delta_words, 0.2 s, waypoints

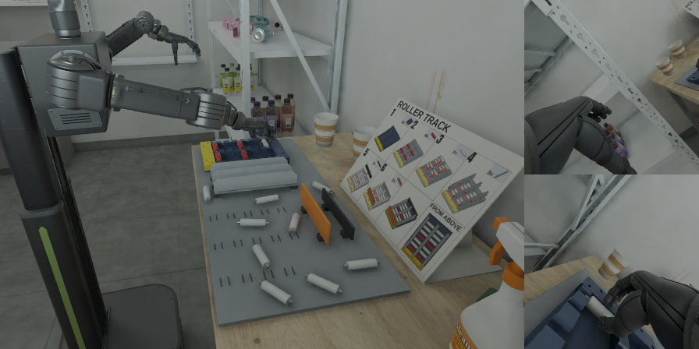R 11 497 1221, 42 91 7, 88 -42 23, 21, tips 13 21 104, 20 55 105, 6 54 106, -9 36 47, -18 35 43. L -301 260 1518, 30 95 9, -91 31 -27, 81, tips 13 10 103, 18 -89 104, 3 -90 105, -11 -90 102, -24 -88 86. Base. Camera 541, 0 46 89, 100 0 0

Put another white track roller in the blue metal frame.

R right 1 up 5 open 13t500493500i500507500m500509499r500498504l500498503 L right 0 tipaway 0t500500500 B500500500
